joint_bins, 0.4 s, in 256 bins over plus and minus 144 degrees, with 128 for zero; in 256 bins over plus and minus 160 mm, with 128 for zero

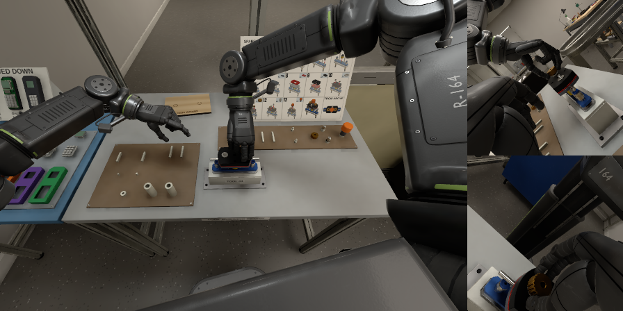R joints 119 22 -136 94 152 -80 -131, 419 -117 137, 0 0 -100, -99 17 0, 22, tips 12 22 105, 20 56 105, 5 56 105, -8 34 55, -18 33 50. L joints 78 34 -85 71 144 -74 -87, 518 61 133, -15 -40 -90, 32 84 -43, 46, tips 12 1 103, 13 -79 103, 5 -36 62, -8 -33 55, -18 -32 50. Torso joints 739. Base. Head -13 53. Camera 127 -16 534, 58 -14 -80, -23 -97 0

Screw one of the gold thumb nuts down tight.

125 140 134 134 124 139 154 13 130 142 123 127 122 126 127 123 125 128 128 126 129 128 126 128 128 128 128 128 128 128 144 128 128 128 128 128 128 128 128 128 128 128 128 128 128 128 129 128 128 128 128 128
